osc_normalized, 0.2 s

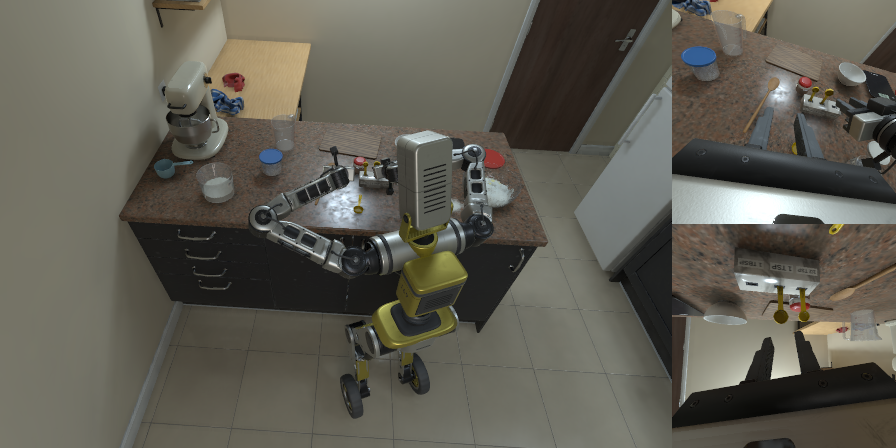R 539 -100 171, 83 -16 -54, 7 98 -18, 30. L 470 119 263, 79 -30 -53, -35 -94 0, 30. Base. Camera -587 522 1213, 62 -24 -74, -32 -95 3

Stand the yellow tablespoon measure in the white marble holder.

[-0.022, 0.060, -0.045, -0.290, 0.117, 0.183, 0.45, -0.079, 0.227, 0.192, 0.000, 0.000, 0.000, 0.45, 0.000, 0.000, 0.000]
